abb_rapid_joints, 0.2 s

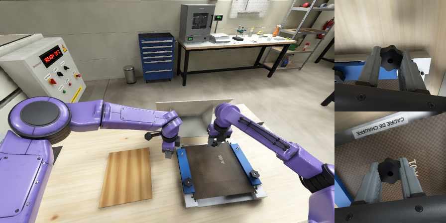R joints 58 57 123 108 -62 -123 -90, 488 -262 120, 1 0 -100, -5 -100 0, 31. L joints 113 7 60 93 93 76 133, 449 -31 120, -1 1 -100, 98 -18 -1, 31. Torso joints 806. Base. Camera 134 -5 669, 74 -4 -67, -6 -100 0
T_ROB_R: MoveAbsJ [57.7,56.6,123.0,107.5,-62.2,-123.4,-89.8], vmax, fine, tool0;
T_ROB_R: g_MoveTo 30.7;
T_ROB_L: MoveAbsJ [113.4,6.9,60.2,93.4,93.1,76.1,132.6], vmax, fine, tool0;
T_ROB_L: g_MoveTo 30.7;
Set_torso [806.4];
Set_base [0.0,0.0,0.0];

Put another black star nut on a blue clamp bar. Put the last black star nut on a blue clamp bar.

T_ROB_R: MoveAbsJ [56.7,67.6,123.9,105.5,-61.6,-117.2,-126.2], vmax, fine, tool0;
T_ROB_R: g_MoveTo 0.0;
T_ROB_L: MoveAbsJ [109.7,-4.8,61.7,77.6,95.2,79.1,152.3], vmax, fine, tool0;
T_ROB_L: g_MoveTo 0.0;
